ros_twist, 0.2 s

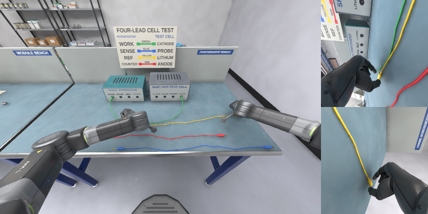R 576 -507 23, 7 -70 -71, 99 11 -1, 14, tips 15 26 124, 15 67 125, 7 43 74, -10 40 66, -22 39 59. L 496 210 28, 1 71 -70, -100 0 0, 11, tips 15 -28 125, 15 -65 125, 6 -44 74, -10 -40 66, -21 -39 60. Base. Head 0 40. Camera 103 -2 522, 73 0 -68, 0 -100 0

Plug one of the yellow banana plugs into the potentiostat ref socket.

right_twist: {linear: {x: 0.000, y: 0.005, z: 0.000}, angular: {x: 0.00, y: 0.00, z: 0.00}}
right_gripper: {position: 0.014}
right_thumb: {thumb_x: 0.000, thumb_y: 0.000, thumb_z: 0.000}
right_index: {index_x: 0.000, index_y: 0.000, index_z: 0.000}
right_middle: {middle_x: 0.000, middle_y: 0.000, middle_z: 0.000}
right_ring: {ring_x: 0.000, ring_y: 0.000, ring_z: 0.000}
right_little: {little_x: 0.000, little_y: 0.000, little_z: 0.000}
left_twist: {linear: {x: -0.003, y: 0.002, z: -0.005}, angular: {x: 0.00, y: 0.00, z: 0.00}}
left_gripper: {position: 0.012}
left_thumb: {thumb_x: 0.000, thumb_y: 0.000, thumb_z: 0.000}
left_index: {index_x: 0.000, index_y: 0.000, index_z: 0.000}
left_middle: {middle_x: 0.000, middle_y: 0.000, middle_z: 0.000}
left_ring: {ring_x: 0.000, ring_y: 0.000, ring_z: 0.000}
left_little: {little_x: 0.000, little_y: 0.000, little_z: 0.000}
cmd_vel: {linear: {x: 0.000, y: 0.000}, angular: {z: 0.00}}
head: {pan: 0.00, tilt: 0.00}
